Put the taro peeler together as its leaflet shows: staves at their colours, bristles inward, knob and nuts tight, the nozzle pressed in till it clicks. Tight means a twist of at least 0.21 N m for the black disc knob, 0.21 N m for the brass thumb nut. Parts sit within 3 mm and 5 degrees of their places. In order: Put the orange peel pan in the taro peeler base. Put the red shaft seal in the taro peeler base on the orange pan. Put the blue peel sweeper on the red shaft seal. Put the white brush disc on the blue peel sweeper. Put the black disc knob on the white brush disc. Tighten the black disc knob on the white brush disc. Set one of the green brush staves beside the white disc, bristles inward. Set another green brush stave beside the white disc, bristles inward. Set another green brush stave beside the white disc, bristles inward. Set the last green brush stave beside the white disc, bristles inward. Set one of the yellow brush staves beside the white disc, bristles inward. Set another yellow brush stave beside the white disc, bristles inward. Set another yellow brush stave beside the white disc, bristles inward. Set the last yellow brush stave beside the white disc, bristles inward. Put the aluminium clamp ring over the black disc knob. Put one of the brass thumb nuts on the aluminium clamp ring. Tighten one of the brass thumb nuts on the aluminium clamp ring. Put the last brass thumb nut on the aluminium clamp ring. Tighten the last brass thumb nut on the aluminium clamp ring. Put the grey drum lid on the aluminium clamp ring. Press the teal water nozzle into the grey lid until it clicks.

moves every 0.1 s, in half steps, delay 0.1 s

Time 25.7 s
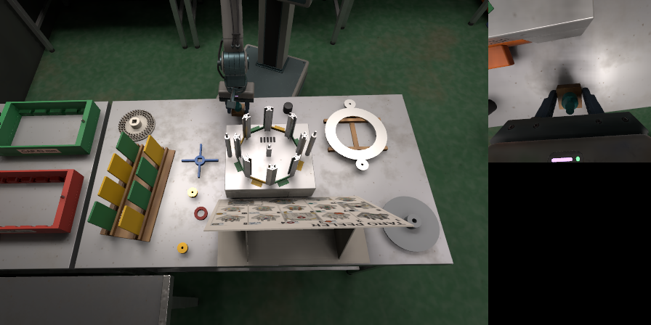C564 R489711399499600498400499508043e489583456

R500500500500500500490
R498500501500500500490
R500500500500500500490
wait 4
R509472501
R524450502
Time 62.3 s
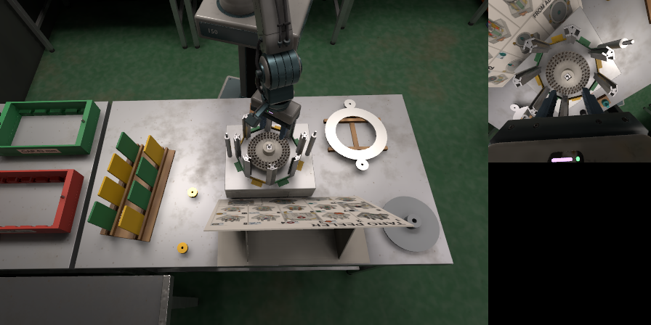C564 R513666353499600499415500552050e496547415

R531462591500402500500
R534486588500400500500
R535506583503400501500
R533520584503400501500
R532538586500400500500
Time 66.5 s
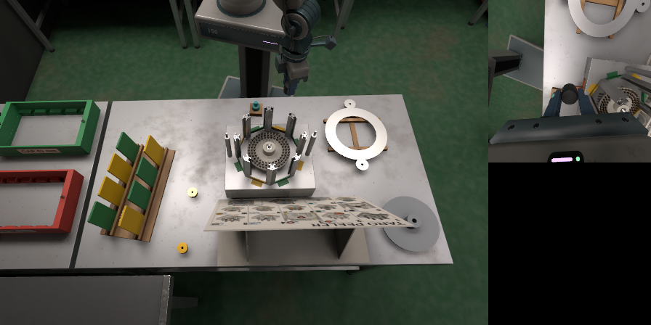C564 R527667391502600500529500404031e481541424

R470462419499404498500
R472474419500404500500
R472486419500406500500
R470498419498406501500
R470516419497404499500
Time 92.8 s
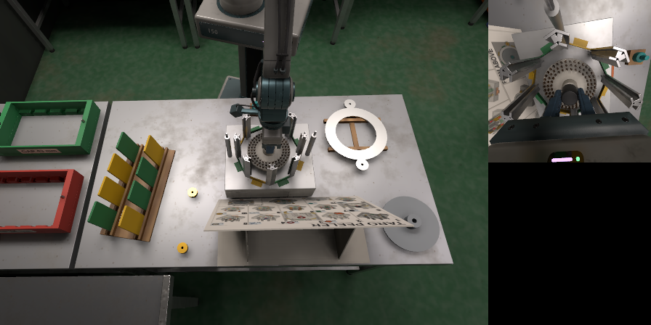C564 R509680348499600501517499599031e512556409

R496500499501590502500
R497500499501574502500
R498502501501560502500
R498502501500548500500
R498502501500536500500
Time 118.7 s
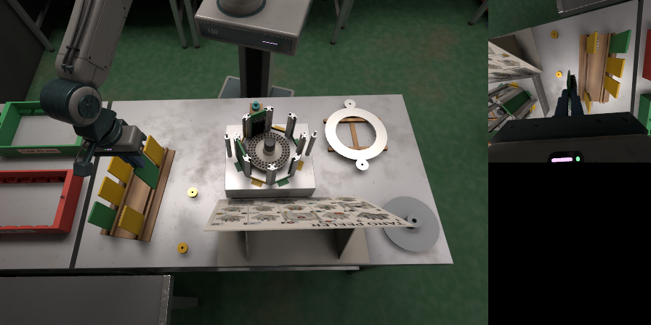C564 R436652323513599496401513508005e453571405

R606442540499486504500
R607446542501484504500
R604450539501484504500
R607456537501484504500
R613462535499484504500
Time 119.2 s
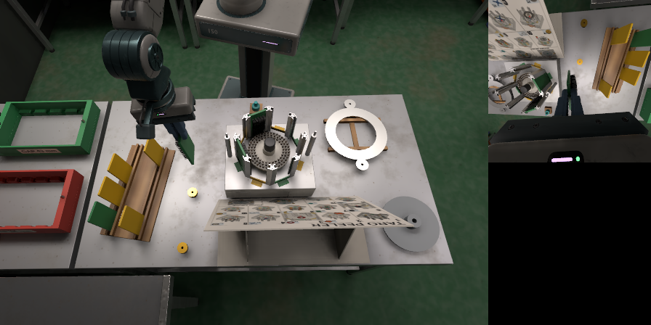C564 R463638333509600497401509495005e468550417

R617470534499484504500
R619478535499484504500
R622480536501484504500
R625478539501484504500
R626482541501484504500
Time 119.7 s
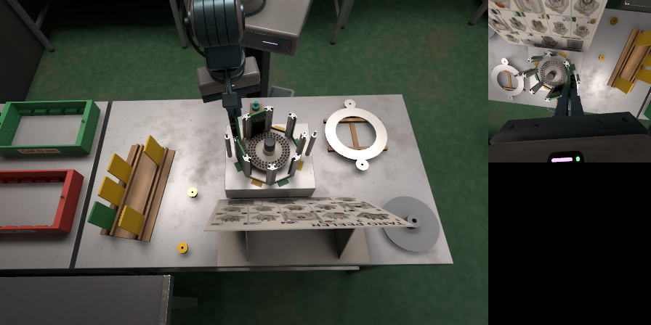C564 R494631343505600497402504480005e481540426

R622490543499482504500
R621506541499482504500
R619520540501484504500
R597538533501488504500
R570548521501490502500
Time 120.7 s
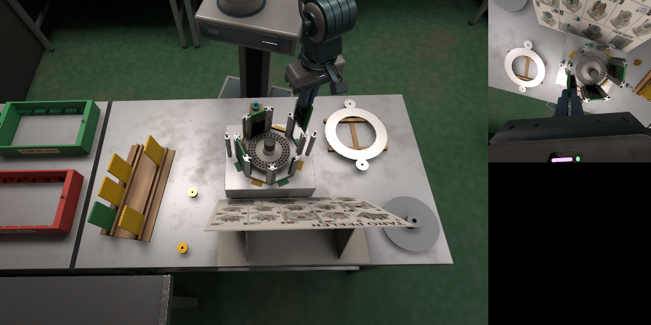C564 R533642356501600499407500463005e497539426

R500498500
R500500500
R500502500
R499504503498500501500
R499506503
R499508503
R498510501
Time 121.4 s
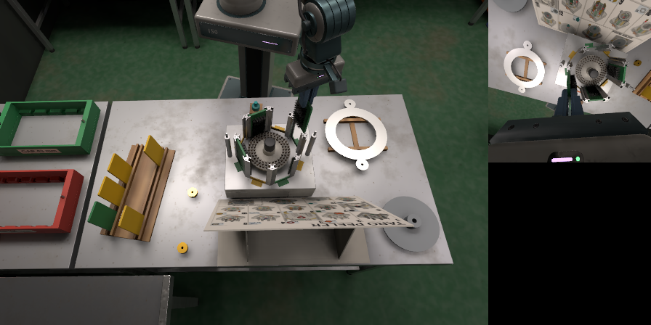C564 R533643356501600498407500463005e497539426

R498510501
R498508501
R498508501
hold
hold
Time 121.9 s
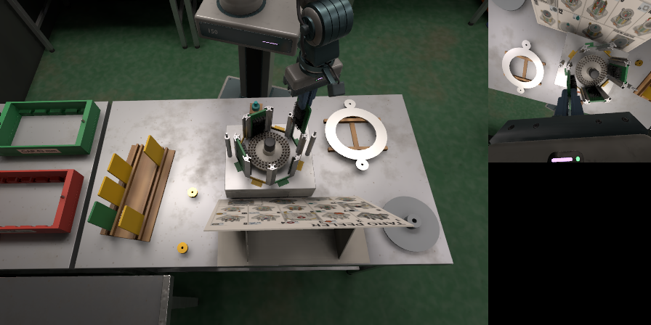C564 R533645356500600498407500463005e498540425

hold
R498528501
R496560501
R498582501
R500584500
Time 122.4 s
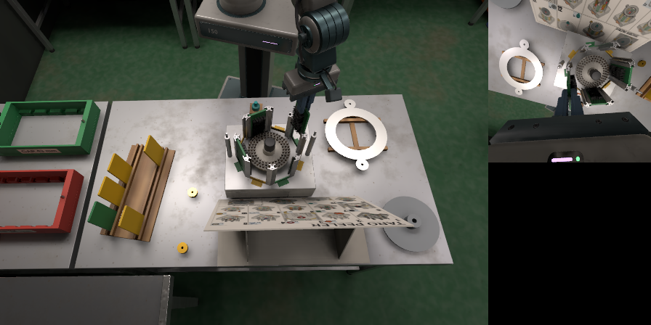C564 R532651356501600497407500463005e498541423

R501578497
R499568498
R497548499
R498528501
R498512501
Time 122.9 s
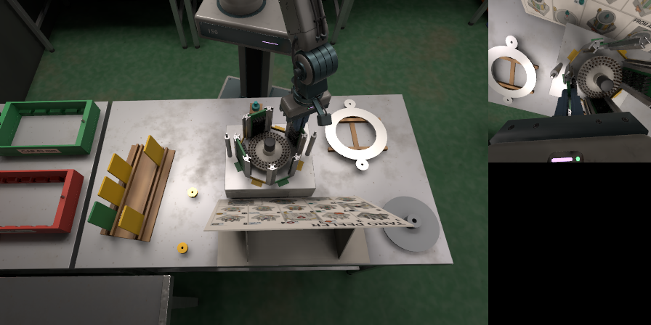C564 R533670356501600498407500463005e500549413

R498504501500500500515
hold
hold
hold
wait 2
R500476500
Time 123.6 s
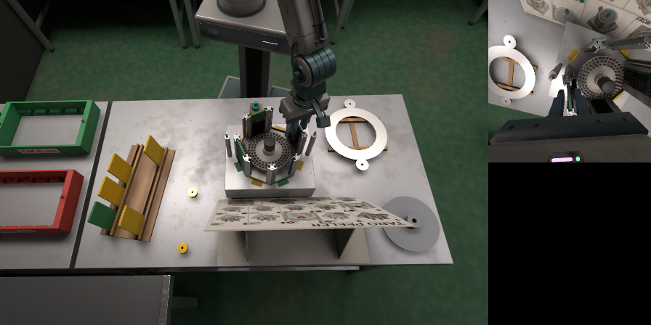C564 R532671356501600498407500463020e501550413

R500448500
R500432500
R498434501
R500450500
R500466500
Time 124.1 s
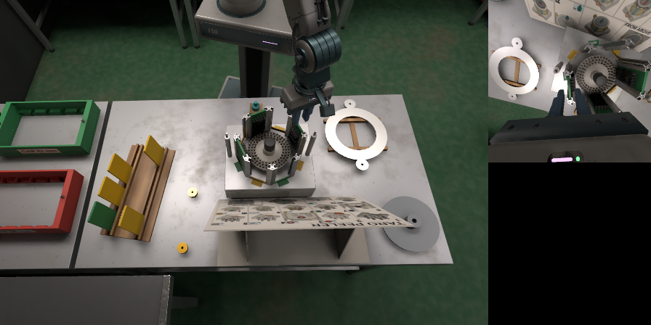C564 R532659356501600497407500463020e499544419

R502484499
hold
R500500500
hold
B501500501
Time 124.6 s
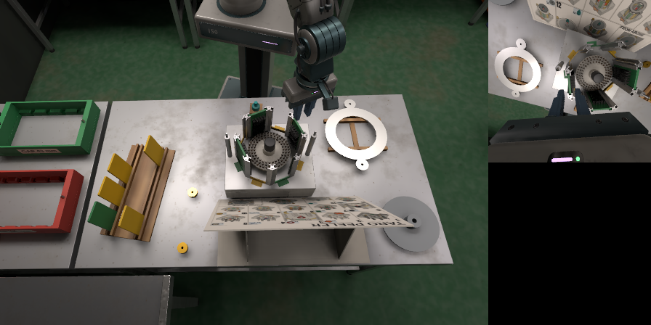C564 R532655356501600498407500463020e498543421

B509500508
B524500520
R501502497 B540501534
B551502543
B555502547
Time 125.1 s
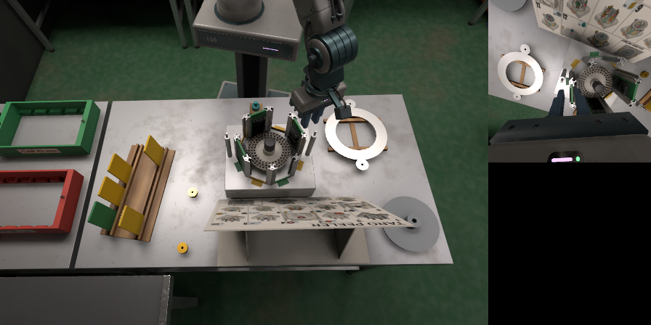C564 R538655348501600498410500457020e499543413

B552502544
B543502537
B529501525
hold
R497498503
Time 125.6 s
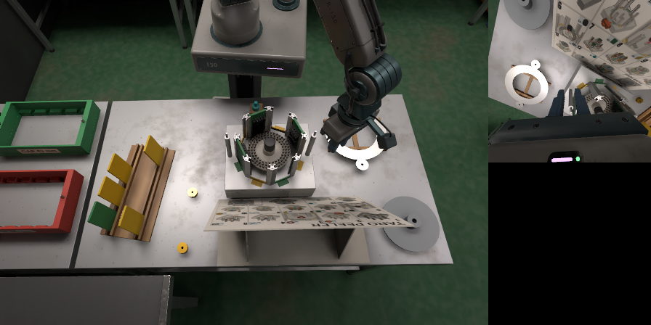C564 R552655333501600498416500445020e505543391

hold
hold
hold
hold
R494500500
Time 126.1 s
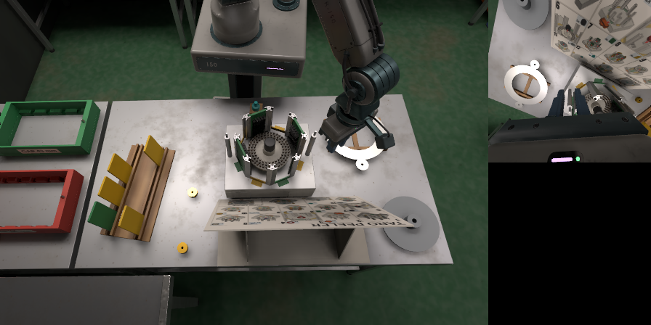C564 R551655333501600498416500446020e505543390

R464508494499506498500
R427514486499510498506
R395514481501514497500
R382510479501516496500
R377512479499518496500
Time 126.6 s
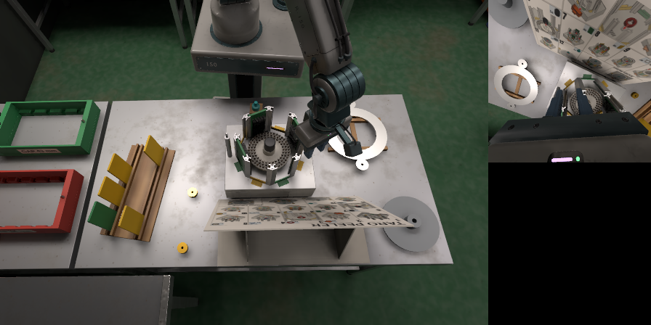C564 R535658331502600498412501452026e499542390

R375512480499518496500
R375512478501518497500
R374514476501518497500
R371516475501518496500
R374518476501518496500
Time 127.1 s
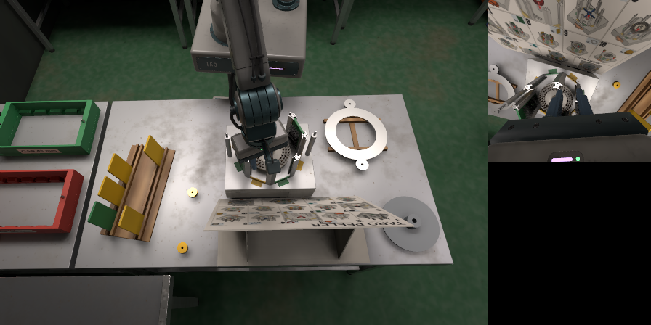C564 R502661324505600497406504467026e485541390

R374518476501518497500
R374518476501516497500
R372518477501516496500
R370518475499518496500
R370520475499518498500
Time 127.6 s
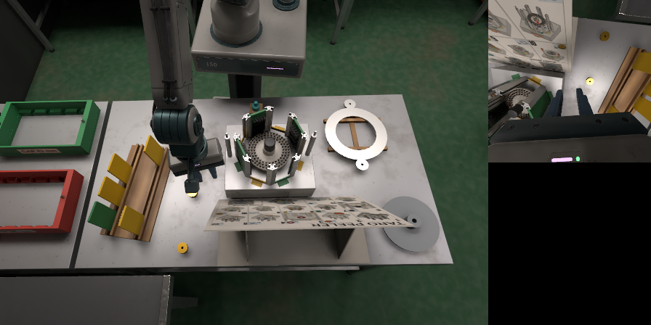C564 R469665318509600497402508482026e468547386

R373520474501518497500
R375520473501516497500
R375518473501516496500
R376516475501518496500
R374516476501518497500
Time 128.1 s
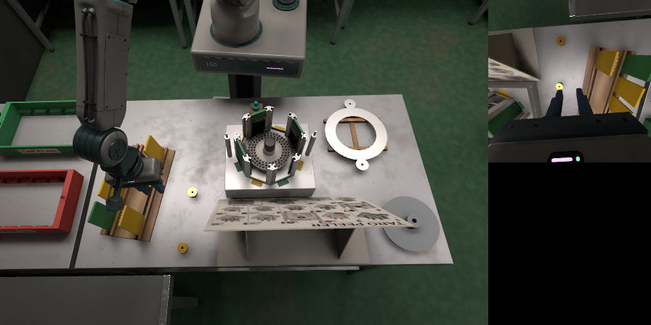C564 R436670311512599496401512497026e452558381

R377520477501518497500
R381524482501518497500
R381524482501516497500
R387522482501516497500
R409516484501512497500
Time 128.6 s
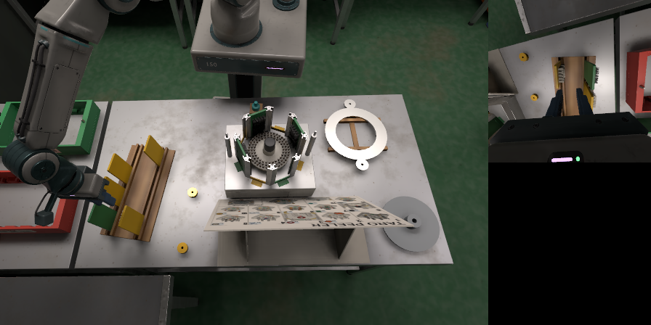C564 R404675305514599496402515513026e436576377

R438510489499508498500
R470502494
R492500496500502500500
hold
hold
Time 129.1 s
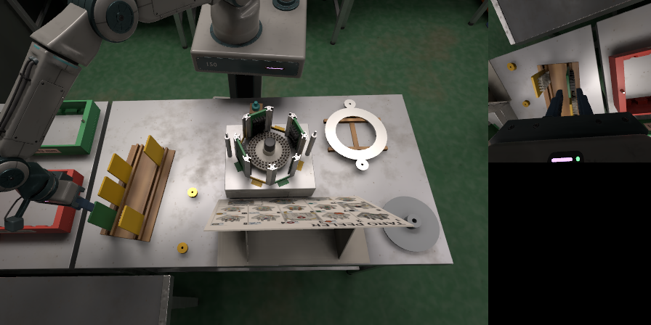C564 R393677303516599496403516518026e430590375

R503524497498498501500
R507546495
R508550497501498502500
R504532501
R503516501
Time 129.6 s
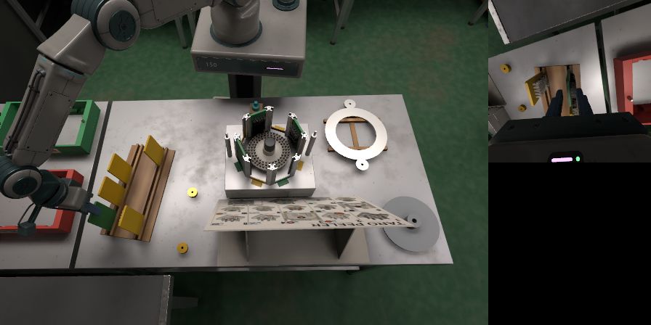C564 R394685303515599496403515517026e430593374

hold
hold
R501500497500500500474
hold
hold
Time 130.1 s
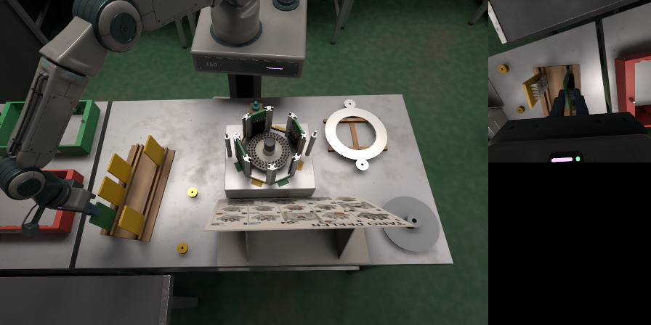C564 R394686302514599496403515517005e430594373

hold
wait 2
R494468502
R491432503
R492398503
R504392505
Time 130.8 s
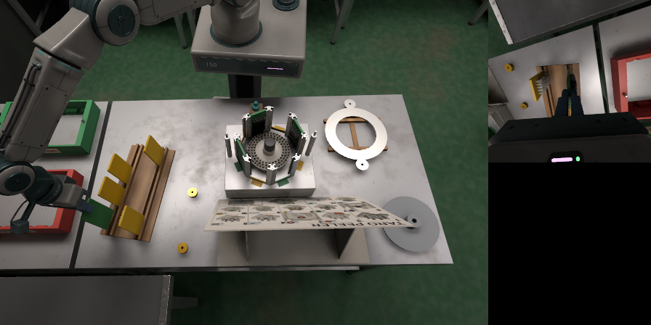C564 R393678303514599496403515517005e430591374

R525400506500506500500
R552414509502512499500
R581428511504518501500
R598436513505522502500
R611446519506524504500
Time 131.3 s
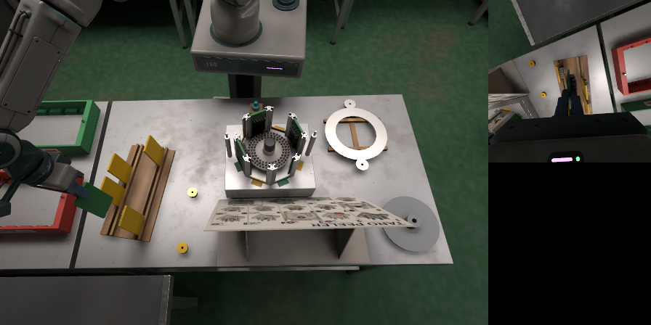C564 R405655305513599496405514527005e438571379

R615452524506526504500
R619458522505526502500
R620460520503528503500
R623462523503528503500
R627464526505528502500
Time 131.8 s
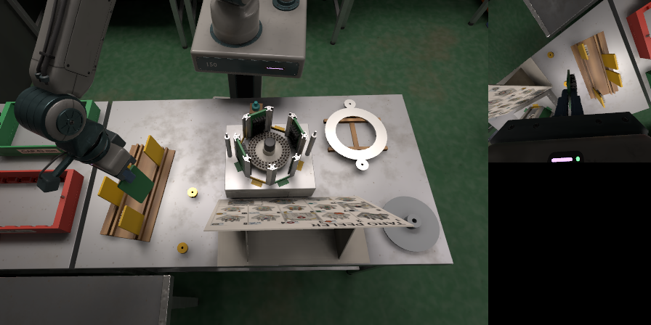C564 R435643310509600496414509549005e458550387

R627470528505528502500e565454538
R627478526503528503500
R628482523503528503500
R628482523503528503500
R624482525503528503500
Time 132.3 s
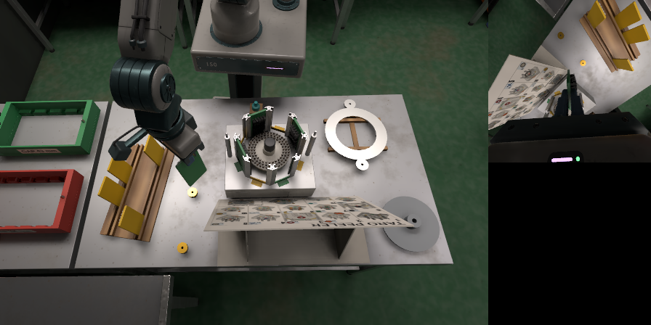C564 R467637316505600498429505570005e476538396

R620482526503528503500
R620484524501528504500
R620488524501528504500
R620498526501528504500
R615508528501528504500
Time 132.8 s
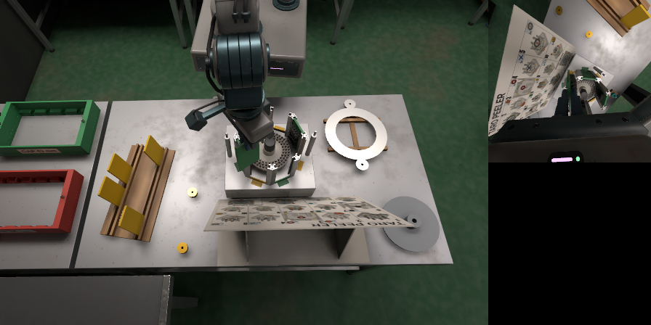C564 R498633323501600499448501586005e489533403

R600520523501524504500
R579528518503518501500
R546536509502510499500
R517536505500504500500
R501522502
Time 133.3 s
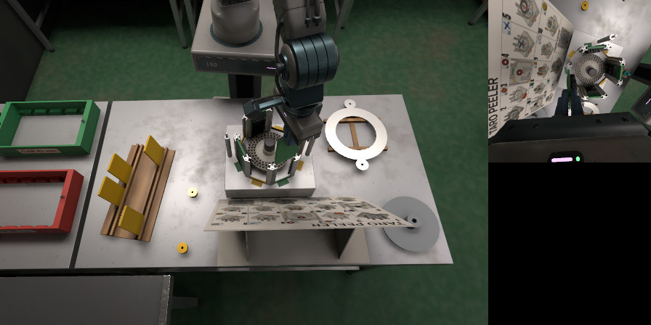C564 R518640328498600500463499593005e498534402

hold
R498500501
hold
R500500500
R502502499
hold
R502506499
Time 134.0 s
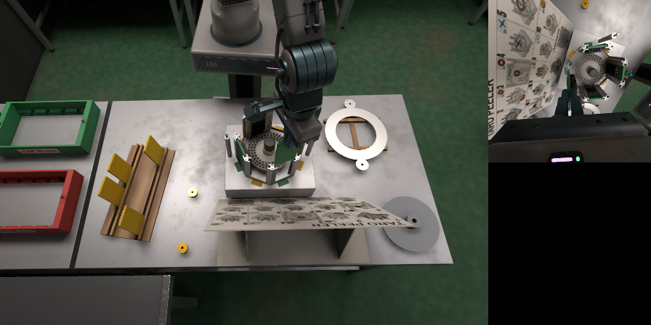C564 R518642328498600500463499593005e499535401

R503508501
R501510502
R500508500
R500508500
R500508500
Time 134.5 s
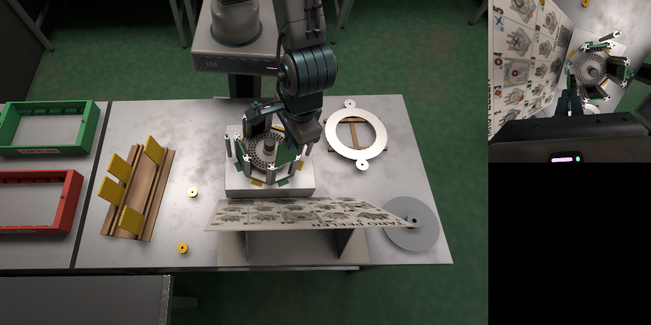C564 R518644328498600500463499593005e499536400

hold
hold
hold
R501532502
R499564504
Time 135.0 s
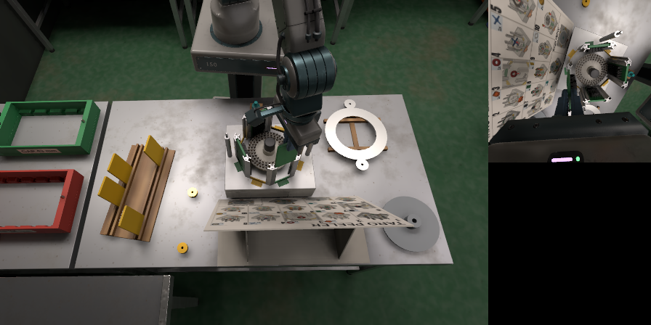C564 R518645328498600500463499593005e500536400

R499586503
R499586503
R499578503
R499566503
R499548503
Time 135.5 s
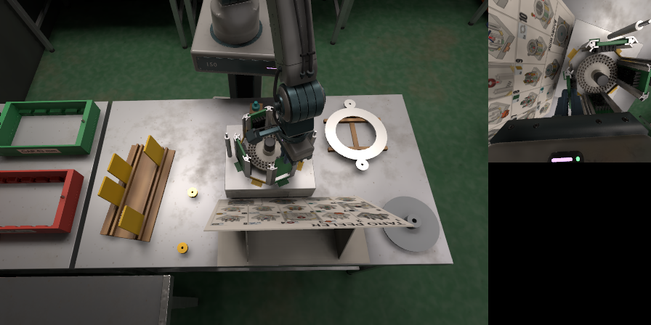C564 R518664328498600500463500593005e502542390

R499530503
R498514501
R498504501501500502515
hold
hold
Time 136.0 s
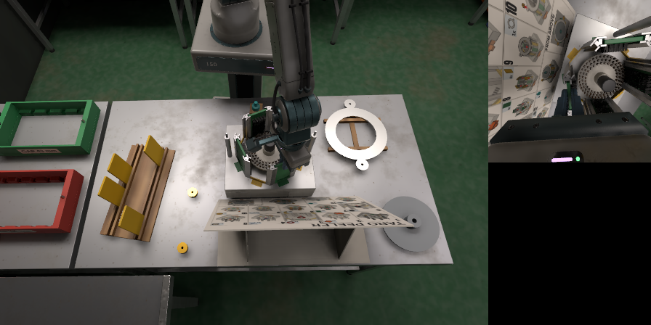C564 R518671328498600500463499593019e503546386

hold
hold
hold
R496472501
R489444498500498500500
R462438490499492498500
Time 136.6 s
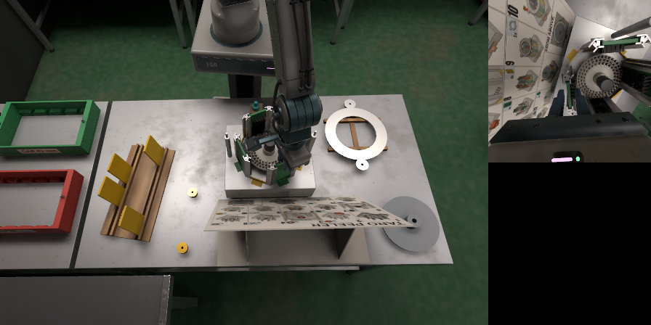C564 R518668328497600500463499593020e503545387

R432456482499484496506
R400478471499474496500e432494499
R383492466498468494500
R376504464500466494500
R376512463498466494500
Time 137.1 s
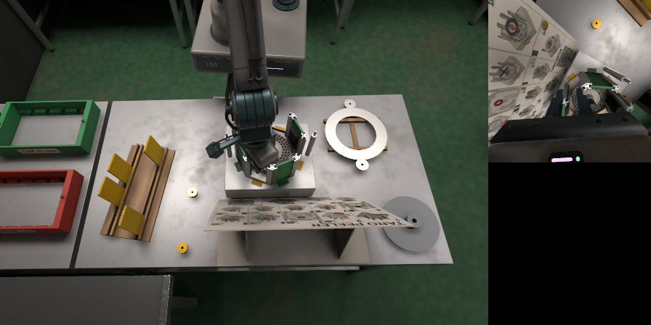C564 R496660322501600499445502583026e490541390

R374520463498466494500
R369524463496466495500
R368526465496466495500
R368526465496466495500
R369526467494466496500
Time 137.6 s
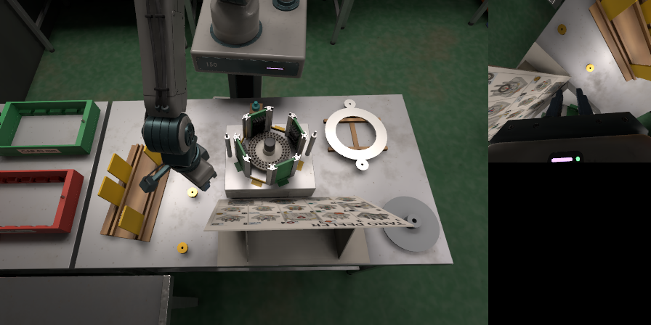C564 R464665312507600498422507563026e469549383

R368526470494466496500
R369528469494466496500
R373530468494466496500
R377532466494466496500
R384530468495470498500
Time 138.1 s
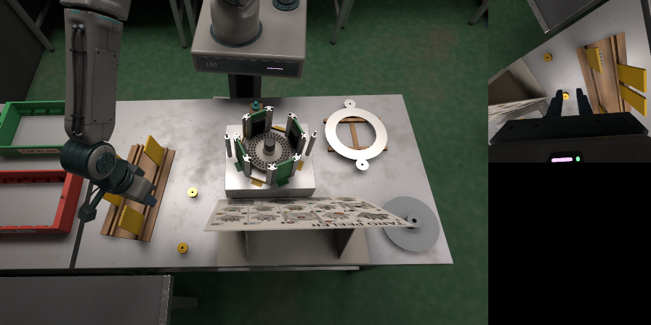C564 R431673304512599496408513536026e447564379

R407524474495476498500
R436518481496482499500
R469510490
R492504495
R501500497500500500500
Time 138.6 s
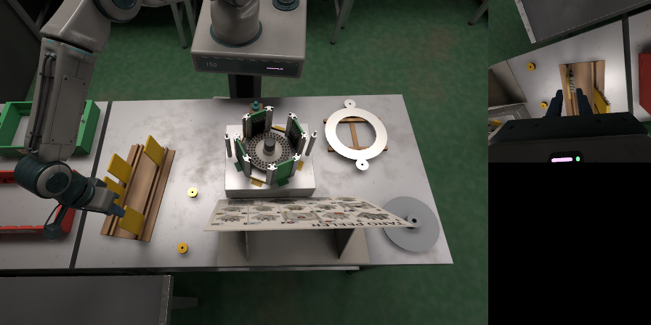C564 R413677299515599496403515520026e435580376

hold
hold
R506522500500496500500
R511542500498494501500
R511548502
